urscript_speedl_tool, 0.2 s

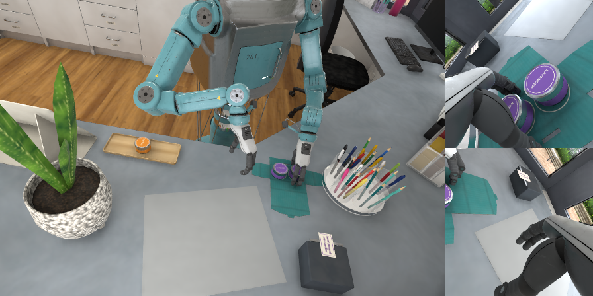R 137 648 540, -15 99 -1, 48 6 -88, 76, tips 15 1 124, 21 92 126, 4 92 125. L 374 758 594, 0 100 -1, 8 1 100, 88, tips 11 3 124, 21 -99 126, 4 -101 125. Base. Camera 773, 9 74 67, 99 -12 0

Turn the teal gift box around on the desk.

speedl(in_tool([0.000, 0.000, 0.000, 0.00, 0.00, 0.00]), a=5) # right
rq_move(52) # right
set_thumb([0.000, 0.000, 0.000]) # right
set_index([0.000, 0.000, 0.000]) # right
set_middle([0.000, 0.000, 0.000]) # right
speedl(in_tool([0.008, 0.011, -0.001, 0.01, -0.03, -0.10]), a=5) # left
rq_move(24) # left
set_thumb([0.010, 0.001, 0.002]) # left
set_index([0.000, 0.000, 0.000]) # left
set_middle([0.004, 0.003, 0.006]) # left
set_base([0.000, 0.000, 0.00])
